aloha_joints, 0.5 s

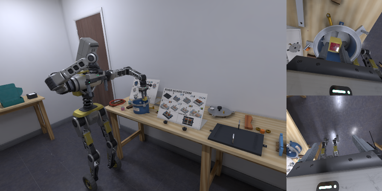R joints 111 31 -80 70 -79 116 -137, 499 -199 437, 0 0 -100, 0 -100 0, 110. L joints 62 89 -71 109 -93 82 -160, 347 439 162, -1 0 -100, -1 -100 0, 34. Torso joints 465. Base. Camera 1289 -723 699, -60 73 -33, 79 61 -9
[1.080, 1.555, -1.236, 1.910, -1.631, 1.432, -2.794, 0.31, 1.941, 0.544, -1.396, 1.216, -1.381, 2.018, -2.398, 1.00, 0.465, 0.000, 0.000, 0.000]

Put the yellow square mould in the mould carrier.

[1.035, 1.547, -1.268, 1.902, -1.664, 1.354, -2.828, 0.22, 1.941, 0.544, -1.396, 1.216, -1.381, 2.018, -2.399, 1.00, 0.465, 0.000, 0.000, 0.000]
